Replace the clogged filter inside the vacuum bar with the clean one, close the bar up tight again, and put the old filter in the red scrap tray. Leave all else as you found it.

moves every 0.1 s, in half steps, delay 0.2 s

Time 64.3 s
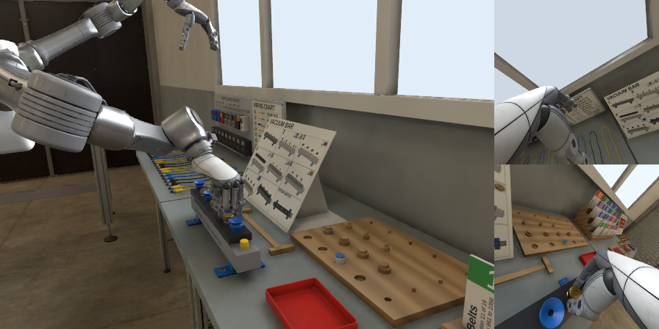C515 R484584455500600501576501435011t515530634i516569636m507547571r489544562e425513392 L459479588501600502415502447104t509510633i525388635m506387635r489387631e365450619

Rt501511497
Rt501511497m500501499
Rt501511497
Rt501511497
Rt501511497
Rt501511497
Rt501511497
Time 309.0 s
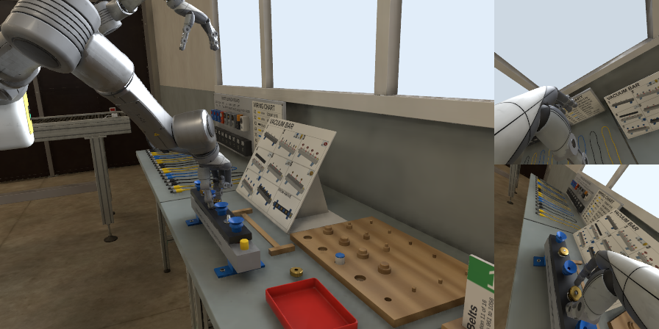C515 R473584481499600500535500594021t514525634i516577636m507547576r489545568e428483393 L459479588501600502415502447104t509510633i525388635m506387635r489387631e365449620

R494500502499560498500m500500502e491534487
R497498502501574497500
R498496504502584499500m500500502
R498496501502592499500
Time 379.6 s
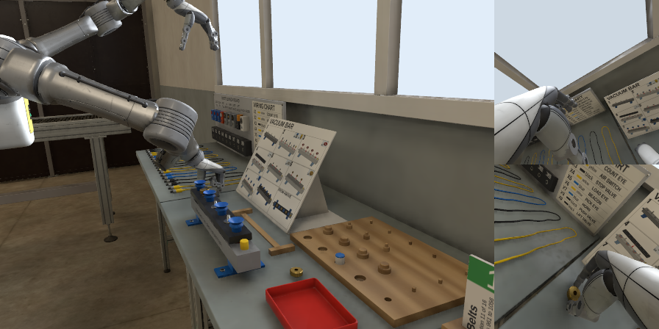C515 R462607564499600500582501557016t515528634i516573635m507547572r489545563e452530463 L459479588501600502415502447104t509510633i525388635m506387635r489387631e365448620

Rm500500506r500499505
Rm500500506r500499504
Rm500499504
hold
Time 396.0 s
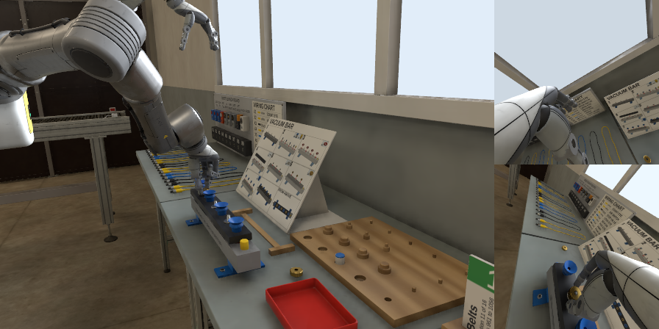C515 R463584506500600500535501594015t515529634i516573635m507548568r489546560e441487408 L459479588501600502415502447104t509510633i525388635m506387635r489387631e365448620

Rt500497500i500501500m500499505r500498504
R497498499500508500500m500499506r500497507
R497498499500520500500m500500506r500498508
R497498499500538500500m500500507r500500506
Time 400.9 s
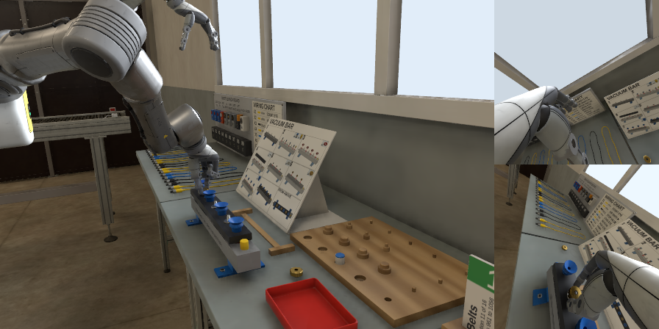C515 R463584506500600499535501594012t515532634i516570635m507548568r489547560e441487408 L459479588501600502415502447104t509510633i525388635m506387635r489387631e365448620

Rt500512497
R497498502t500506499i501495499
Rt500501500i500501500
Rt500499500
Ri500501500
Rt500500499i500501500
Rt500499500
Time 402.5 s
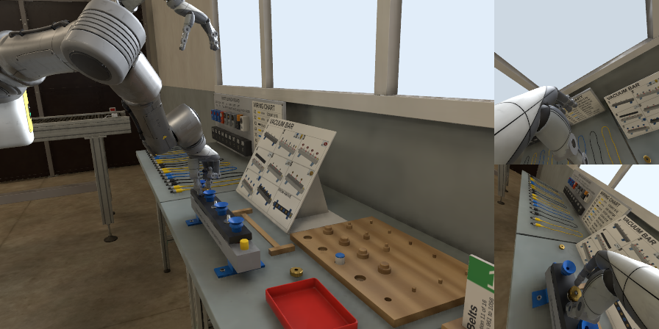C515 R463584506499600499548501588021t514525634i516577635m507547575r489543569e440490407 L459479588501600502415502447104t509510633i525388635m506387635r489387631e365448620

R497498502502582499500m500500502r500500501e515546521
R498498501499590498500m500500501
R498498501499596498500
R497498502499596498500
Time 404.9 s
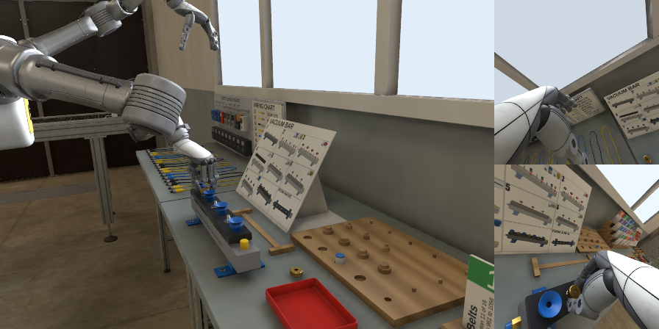C515 R463583507499600500586501449012t515532634i516572636m507547579r489543571e451516433 L459479588501600502415502447104t509510633i525388635m506387635r489387631e365449620

R497498499500492500500t500508498i501490498r500500497
R497498499500478500500t500508498m500500497r500500497
R497498499500460500500t500508498m500500497r500500497
R496498501500444500500t500509498m500500497r500500497e490468458
R497498499502430499500t501510497i502490497m500500497r500501497
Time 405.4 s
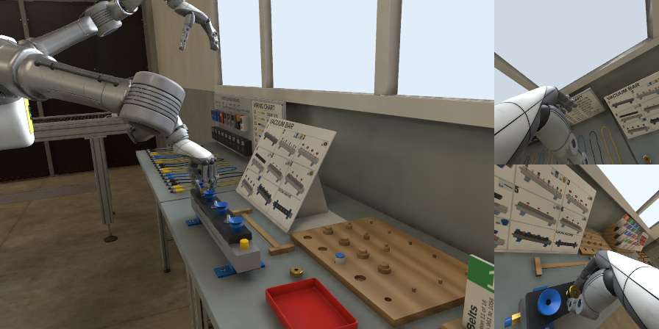C515 R463583507499600500593501463011t515532634i516571636m507547575r489543566e451514430 L459479588501600502415502447104t509510633i525388635m506387635r489387631e365449620

R497498499502418499500t501511497i502488497m500500497r500501497
R497498499503410501500t501511497m500500497r500501497
R497498499501404502500t501511497m500500497e467442428
R497498499503404501500t501510497m500501497r500501498
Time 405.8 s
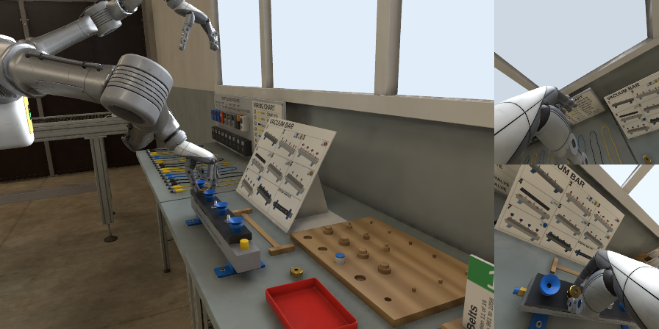C515 R463584507499600499599501517011t516532634i516571635m507547571r489545563e446506417 L459479588501600502415502447104t509510633i525388635m506387635r489387631e365449620

R497498499503406501500t501511497
R497498499503412501500t501511497r500501499e481448469
R498498501503420501500t501511497r500501499
R497498502501434502500t501511497
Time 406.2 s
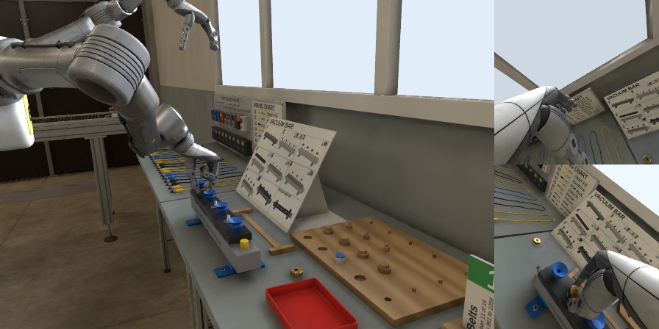C515 R463584506500600499568501573011t516532634i516571635m507548568r489546561e441495407 L459479588501600502415502447104t509510633i525388635m506387635r489387631e365449620

R497498502501450502500t501510497
R498498501501468502500t501510497
Rt501511497m500501500
Rt501512497i502490497
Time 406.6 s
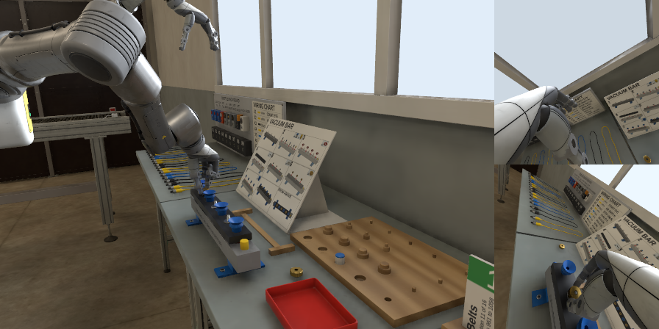C515 R463584506500600499536501593012t515531634i516570635m507548568r489546560e441488407 L459479588501600502415502447104t509510633i525388635m506387635r489387631e365448620

Rt501511497
Rt500512497
R497498502t500506499i500495499
Rt500500501i499500500
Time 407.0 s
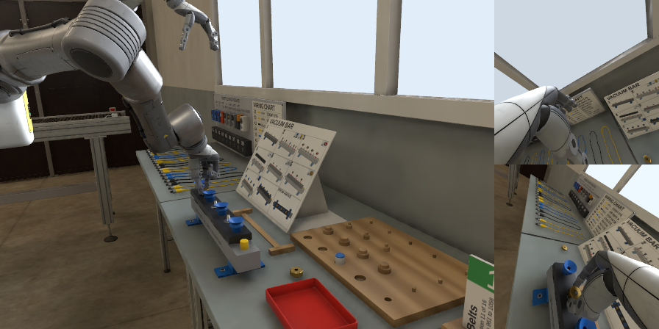C515 R463584506499600499535501594013t515531634i516570635m507549568r489546560e441487408 L459479588501600502415502447104t509510633i525388635m506387635r489387631e365448620

Rt500499500i500501500
hold
Rt500500499i500501500
Rt500499499i500501500
Rt499496500i500504500
Ri500504500
Ri500504500m500499502r500499502
Rm500498507r500499506
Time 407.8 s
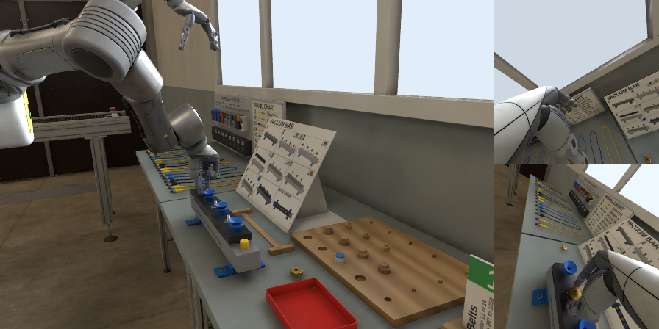C515 R463584506499600499535501594018t515527634i516574635m507549568r489546560e441487408 L459479588501600502415502447104t509510633i525388635m506387635r489387631e365448620

R497498499500506500500m500498508r500499507
R497498499500520500500m500499508r500499506
R496498501500538500500m500500505r500499505
R496498501502556499500r500499504
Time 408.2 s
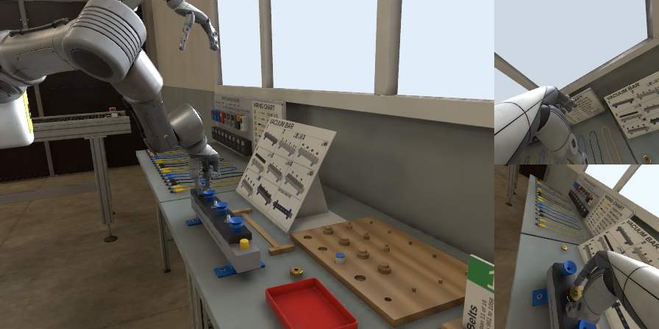C515 R463584506499600499538501593020t514525634i516577635m507547575r489545566e441489407 L459479588501600502415502447104t509510633i525388635m506387635r489387631e365448620

R497498502501570497500m500500502r500499503e505544507
R497498502499582498500
R498498504499590498500
R498500501499596498500e533558558
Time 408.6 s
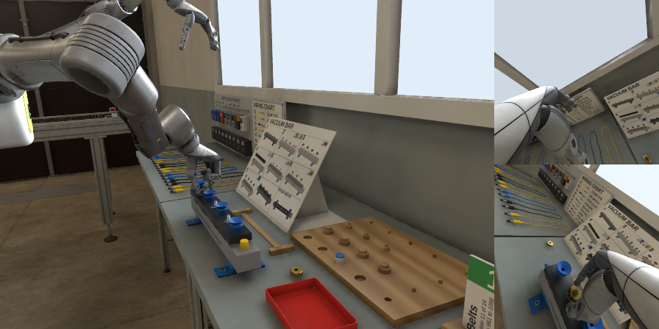C515 R463583506499600500572501569021t514525634i516577635m507547579r489544571e441497408 L459478588501600502415502447104t509510633i525388635m506387635r489387631e365448620

R497498499499596498500
R497498499497594499500
R496498501497588499500e533550579
R496498501496578498500
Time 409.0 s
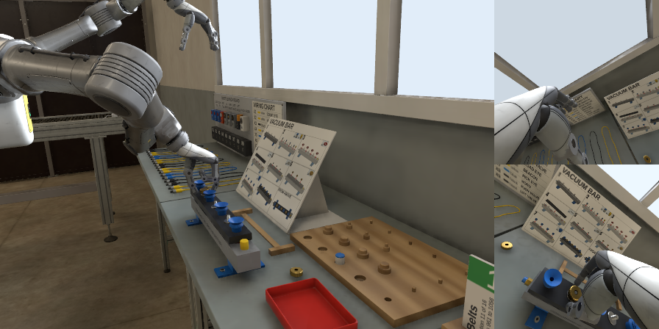C515 R463584507499600502600501509021t514525634i516577635m507546580r489543571e447508419 L459479588501600502415502447104t509510633i525388635m506387635r489387631e365448620

R496498501496564498500
R497496502496550501500
R497498502496532501500
R498498501497516499500
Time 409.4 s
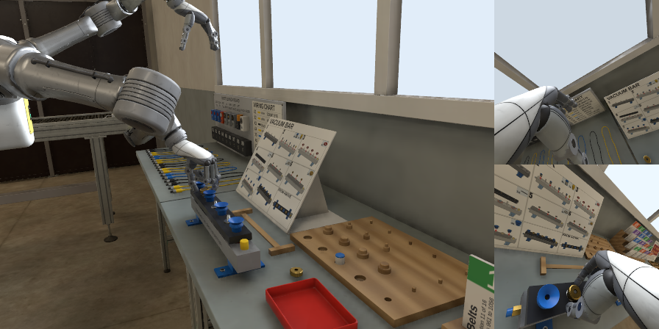C515 R463584507500600502591501459021t514525634i516577635m507546580r489543571e450516430 L459479588501600502415502447104t509510633i525388635m506387635r489387631e365449620

R497498499
hold
hold
Rt501503500i500497500
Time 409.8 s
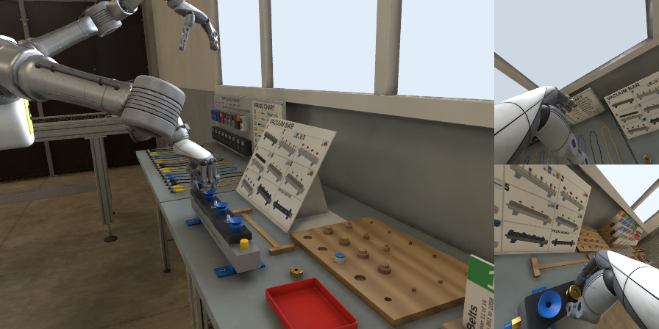C515 R463584506500600501586501449021t514525634i516577635m507546580r489543571e451517432 L459479588501600502415502447104t509510633i525388635m506387635r489387631e365449620

Rt501504500i500496500
Rt501504500i500495500
Rt501503500i500495500
Rt501503500i500495500
Ri500501500
Rt501503500
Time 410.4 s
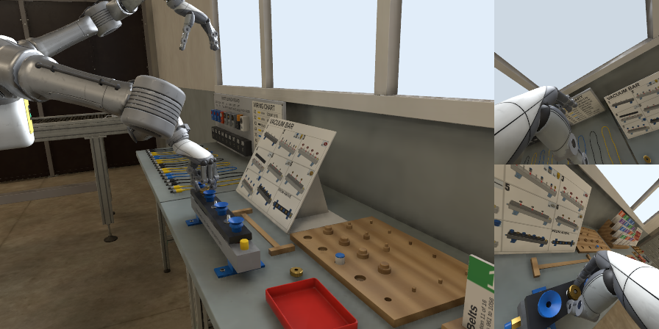C515 R463584506500600500586501449013t515530634i516572636m507546580r489543571e451517433 L459479588501600502415502447104t509510633i525388635m506387635r489387631e365449620

Rt500501500i500495499
Rt500505499i501490498m500500498r500500498
Rt501509498i502486497m500500496r500500497
R496498501500492500500t501510497r500500497
R497498502500478500500t500511497m500500497r500500497
R497498502500460500500t501510497i501488497m500500497r500500497e496476473
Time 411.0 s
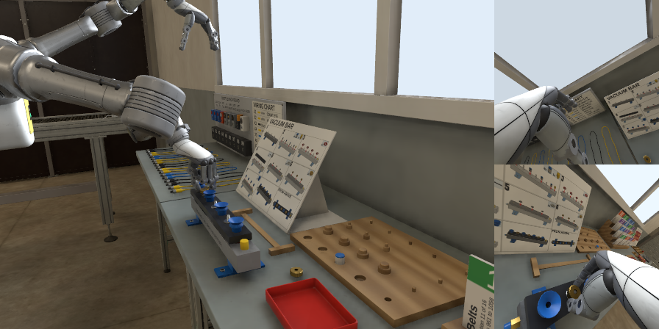C515 R463584506500600500587501451011t515532634i517571636m507547576r489543569e451517432 L459479588501600502415502447104t509510633i525388635m506387635r489387631e365449620

R497498502500444500500t500509498i501487497m500500497r500500497
R496498501500430500500t500509498m500500497r500500497
R497498499503418501500t500508498i501489497m500500497r500501497e475454432
R497498499503410501500t500509498i502487497m500500497r500501497
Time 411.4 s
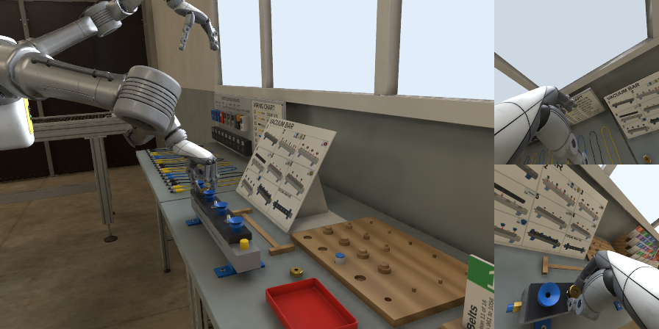C515 R463584507499600499599500485011t516532634i516571636m507547573r489543565e449511424 L459479588501600502415502447104t509510633i525388635m506387635r489387631e365449619

R497498499503406501500t500510498m500500497
R496498501503404501500t500510498i502488497m500501497r500501498e467442438
R497498499501406502500t500510497
R496498498501412502500t500510497m500501499r500501499
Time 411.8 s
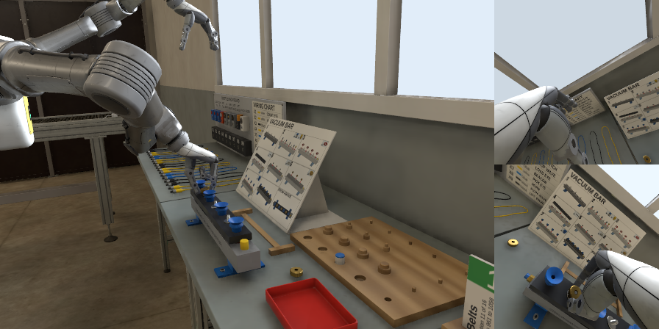C515 R463584507500600499587501549011t515532634i516570636m507547569r489545562e443500410 L459479588501600502415502447104t509510633i525388635m506387635r489387631e365449620

R497498499504422502500t500510497m500501499r499502499
R497498499504436502500t500510497
R498498501501450502500t500510498
R498498501501468502500t500510498
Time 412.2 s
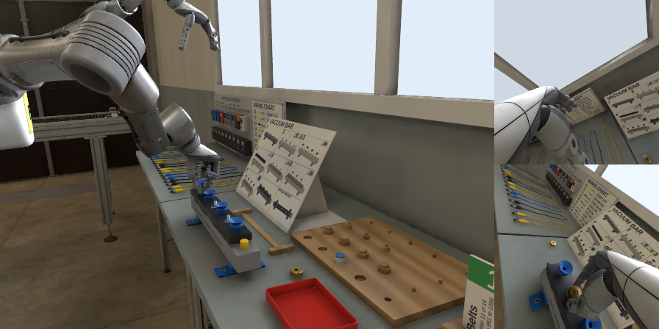C515 R463584506500600499548501588011t515532634i516570636m507549567r489547560e440491406 L459479588501600502415502447104t509510633i525388635m506387635r489387631e365449620

Rt500510498
Rt500511497
R497498499500500500500t500511497
Rt500511497
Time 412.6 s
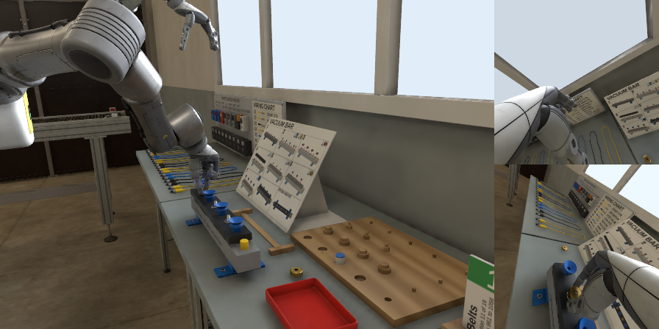C515 R463584506499600500535501594012t515531634i516570636m507549567r488547560e441488407 L459479588501600502415502447104t509510633i525388635m506387635r489387631e365449620

Rt500511497
Rt500505499i501494499
Rt500499500i500499500
Ri500501500
hold
Rt500499500i500501500
Rt500499500
Rt499495500i500505500m500500501
Rt499495500i500505499m500499506r500498505
Rr500499505
Rt500499500m499500506r500499506
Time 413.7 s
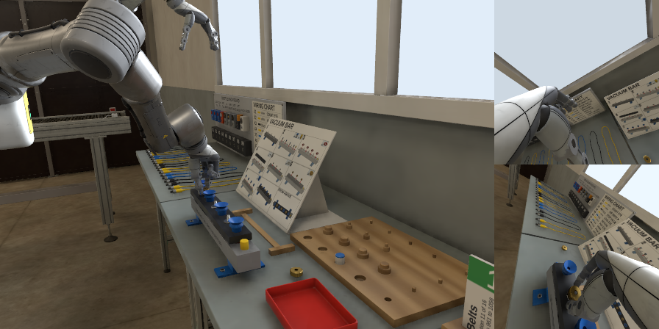C515 R463584506499600499535501594020t515526634i516575636m507548569r488546561e441488407 L459479588501600502415502447104t509510633i525388635m506387635r489387631e365449620

R496498501500508500500m499500506r501499506
R496498501500520500500m500500506
R496498501500538500500m500500502r501498504
R498498501499556498500m500500502r500499502e503534501
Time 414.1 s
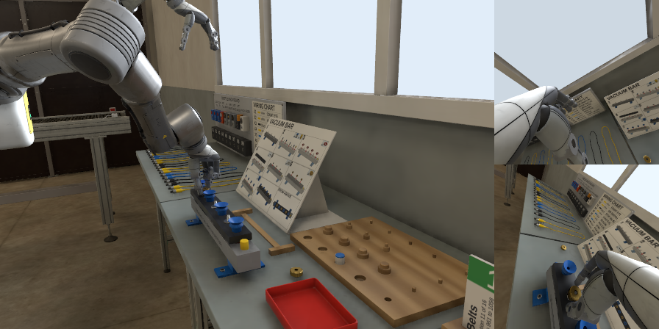C515 R463584506499600499541501591021t514525634i516577635m507547577r489545569e440489406 L459479588501600502415502447104t509510633i525388635m506387635r489387631e365449620

R498498501499570498500m500500502
R498498504501582497500m500500502
R497498502501590497500m500500501
R497498502499596498500e533558558
